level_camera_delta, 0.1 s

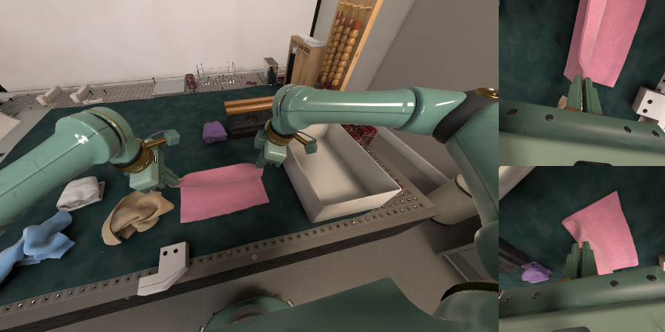R 34 373 328, -27 95 13, -7 11 -99, 4. L -207 372 264, 18 95 25, 27 19 -94, 4. Base. Camera 1291, 0 76 65, 100 0 0

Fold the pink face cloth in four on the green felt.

R505516482506501501502 L504517481506499503499 B500500500
